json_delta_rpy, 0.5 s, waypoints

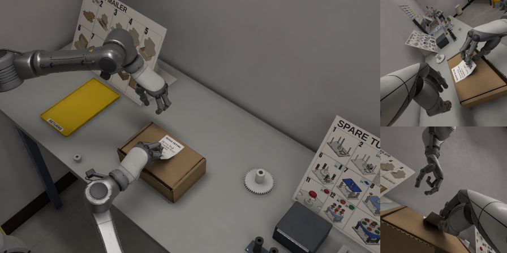R 609 -13 111, 79 0 -62, 61 -7 79, 0, tips 17 42 134, 25 57 136, 6 58 135, -11 47 60. L 711 88 166, 9 8 -99, -20 98 6, 30, tips 15 -27 134, 25 -74 135, 6 -73 135, -11 -43 71. Base. Camera 61 -630 1202, 49 42 -76, 65 -76 0

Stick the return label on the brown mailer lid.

{"right": {"position": {"x": 0.4, "y": -1.2, "z": -3.4}, "thumb": {"thumb_x": 0.2, "thumb_y": 0.4, "thumb_z": -0.2}, "index": {"index_x": 0.5, "index_y": -0.7, "index_z": 0.0}, "middle": {"middle_x": 0.0, "middle_y": 0.0, "middle_z": -0.1}, "ring": {"ring_x": 0.0, "ring_y": 0.1, "ring_z": 0.0}}, "left": {"position": {"x": -13.3, "y": -55.8, "z": -31.5}, "rotation": {"roll": 3.1, "pitch": -8.9, "yaw": -2.4}, "thumb": {"thumb_x": 0.5, "thumb_y": -0.2, "thumb_z": 0.0}, "index": {"index_x": 0.2, "index_y": 0.8, "index_z": 0.1}, "ring": {"ring_x": 0.0, "ring_y": -0.2, "ring_z": 0.0}}}
